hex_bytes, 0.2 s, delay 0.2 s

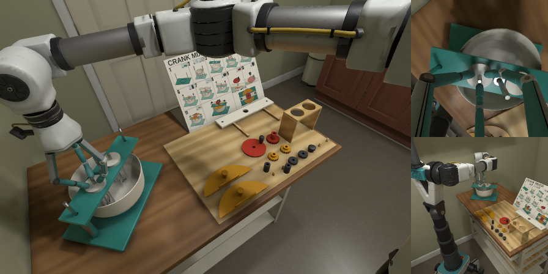R -316 454 323, 0 100 0, 49 0 87, 21, tips 0 -17 199, 14 8 199, -15 9 199. Base. Camera 616, -3 70 72, 100 5 0

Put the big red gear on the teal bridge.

7D386E61480480081DDE78007D880081F80C8007DC810800800800800
